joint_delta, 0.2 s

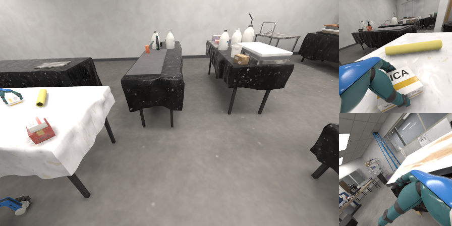R joints 35 21 16 144 -55 -111 86, 418 -465 1163, 81 -55 -21, -56 -83 0, 96, tips 15 -12 123, 21 106 124, 4 106 125. L joints 23 75 -29 43 134 -55 -30, 545 635 786, 13 -51 -85, -97 -23 -1, 82, tips 15 0 125, 21 -101 126, 4 -94 125. Torso joints 514. Base. Camera 954 -1061 1349, 49 65 -58, 78 -63 -4

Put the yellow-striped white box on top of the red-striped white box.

L500500500500500500500480t500489501i500508502m500503500
